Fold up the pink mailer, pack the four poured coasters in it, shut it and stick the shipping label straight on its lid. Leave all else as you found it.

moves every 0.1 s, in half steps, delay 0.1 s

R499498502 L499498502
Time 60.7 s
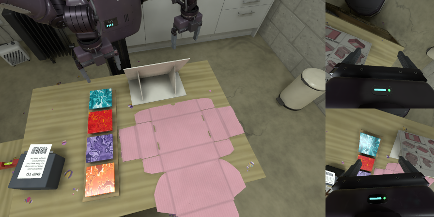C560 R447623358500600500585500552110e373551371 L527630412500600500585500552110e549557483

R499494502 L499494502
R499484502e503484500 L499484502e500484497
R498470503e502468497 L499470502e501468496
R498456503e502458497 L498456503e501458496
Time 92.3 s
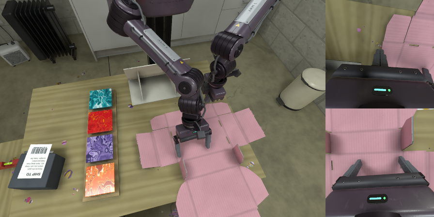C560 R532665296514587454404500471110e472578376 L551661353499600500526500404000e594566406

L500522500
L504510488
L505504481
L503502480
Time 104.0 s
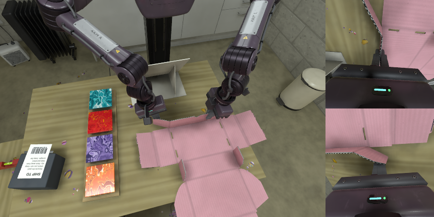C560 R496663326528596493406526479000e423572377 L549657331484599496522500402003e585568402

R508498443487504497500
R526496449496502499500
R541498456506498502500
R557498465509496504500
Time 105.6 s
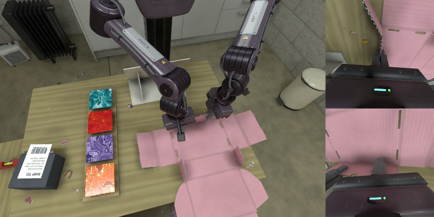C560 R523663320525597505405525480000e459574373 L549657331484599496522500402003e585568402

hold
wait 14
R499498502 L499500502500500500537
R505488484
R507480468 L500492503
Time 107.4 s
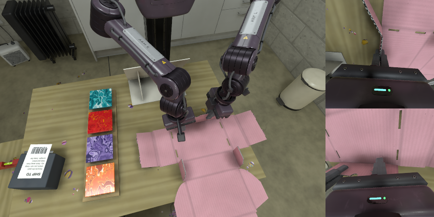C560 R524662318525597505405525479000e462574373 L549657331483599496522500402003e585568402

R505482476 L514456508
L530420507497504498500
L544436496488526483500
R499500504497500500500 L552470482480550467500
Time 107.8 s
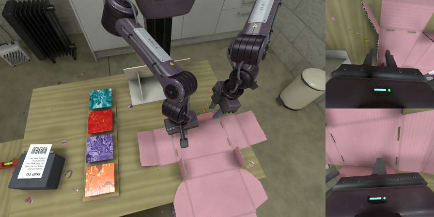C560 R525660314525597505405525479000e468574375 L554647331486599494518497402040e588563404

R513504490481502505500 L552490464478558460500e471468495
R527506478464504511500 L546496452476560459500
R533504473456506512500 L540498448474562458500
R535504471455506513500 L535500444474560458500e489508494
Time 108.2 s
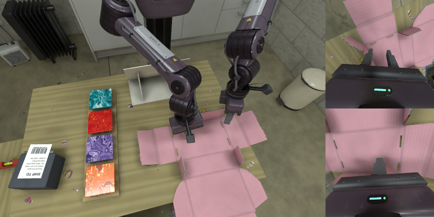C560 R530661309518597483404514477000e467574374 L566645320512596475463481409040e584554405

R533510470456506512500 L529500442473560459500e498516493
R527518471459504511500 L525506441473562459500e511528496
R513514483472502507500 L519508439473562459500e522544497
R502508497 L516508439473560459500e529548502
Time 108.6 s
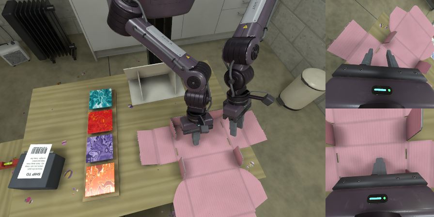C560 R536664303509589456402500478000e473576376 L571646306521583448421484441040e587559404

R496512502 L510506440473560459500e523540503
R496518505 L504508442475556463500e522546504
R496528505 L504516455484536478500e511550498
R496534505 L509522469493512492500e492540491
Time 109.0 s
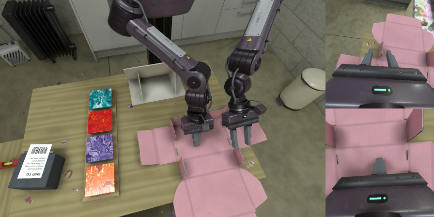C560 R536665303510588454402500479000e473576376 L573648294517568428403500477040e592567405

R496536505 L506526472e480536487
L505524474500500500460
L502516484
hold
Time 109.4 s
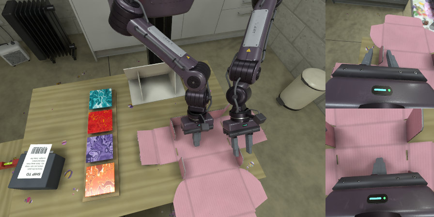C560 R536665303510588454402500479000e473577376 L574652290517567428402501478040e588573403

hold
hold
hold
L500502497
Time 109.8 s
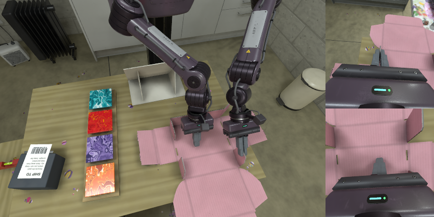C560 R536665303510588454402500479000e473577376 L574652290516567427402501479003e588573403

L501502498500498500500
hold
L501496506502498501500
L499492514
L495488526506496502500
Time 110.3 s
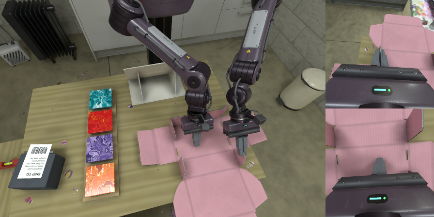C560 R536665303510588454402500479000e473577376 L574652290515567427402500479003e590572404

L492484537509496502500
L487484543513498503500
L483486545516500505500
L480494545521502506500
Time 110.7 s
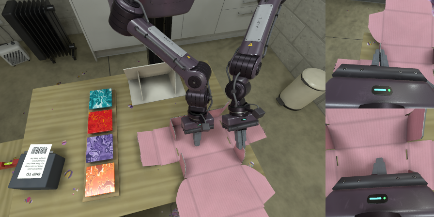C560 R536665304510588454402500479000e473576376 L573651298516572432403500477003e593568406

L481502548525502507500
L478512549527502508500
L480522545526504505500
L482528539525504507500
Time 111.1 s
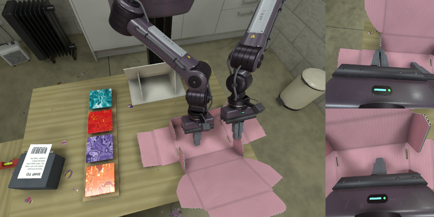C560 R536665304510588454402500478000e473577376 L571652307514582444403500476003e594566406

L485532533524504505500
L489526522
hold
L492514507509502502500
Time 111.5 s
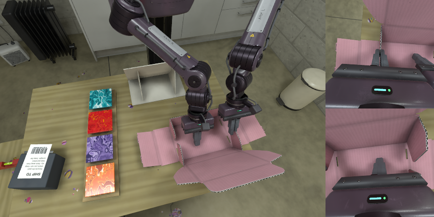C560 R536665304510588454402500478000e474577376 L570655312512587451403500477003e594567406

hold
hold
L494524528509500502500
L494536548513498503500
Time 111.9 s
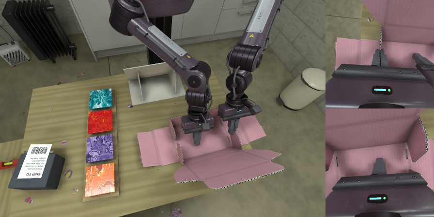C560 R536665304510588454402500478000e473577376 L570655312512587453403500476003e594567406

L493536542
R491532498 L495532524507498500500e497508498
R492512501 L496532512e489510494
R489488504 L500532503e488514493
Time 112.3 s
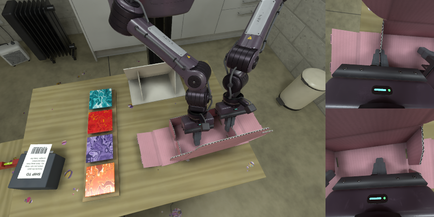C560 R536665304510589455402500478000e473576376 L569661318511589455403500475003e595568407

R491464508 L502534497
R494442508 L501534498
R479426501 L500536503
R461418488500500497500
